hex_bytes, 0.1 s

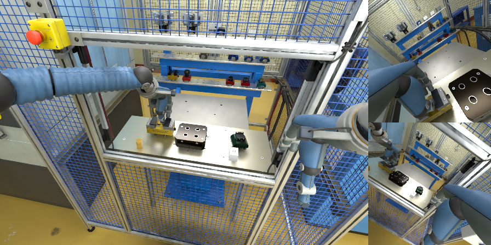R 301 417 347, 0 100 0, 20 0 98, 154, tips 26 -17 196, 37 167 198, 7 168 200, -22 168 194. L -104 575 803, 0 100 0, -18 0 -98, 25, tips 26 -54 194, 41 -106 198, 11 -104 196, -19 -68 90. Camera 1607, 0 60 80, 100 0 0

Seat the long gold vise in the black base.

8018008008008008000008008008008008008008008008008008008007FF801800800800800E2080081B80C800800800800800800800800800
